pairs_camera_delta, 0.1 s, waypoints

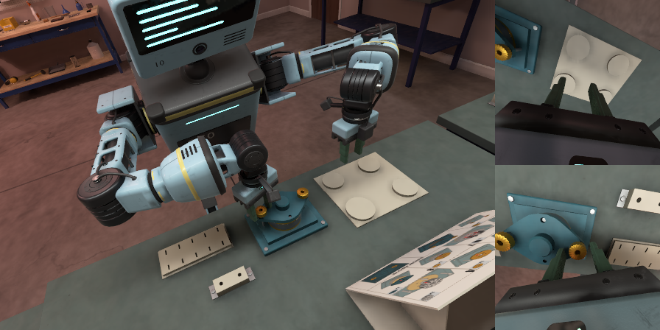R 36 120 721, 16 73 66, -71 55 -43, 46. L 288 -31 748, 17 73 67, 84 -46 29, 44. Base. Camera 676, -16 -73 -67

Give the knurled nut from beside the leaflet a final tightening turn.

R: position x=-2 y=-11 z=-10 rotation rx=+0.1 ry=+0.0 rz=+0.2 | L: position x=-1 y=+0 z=+0 rotation rx=-0.1 ry=+0.1 rz=+0.3 | base forward=+0 left=+0 turn_left=+0.0
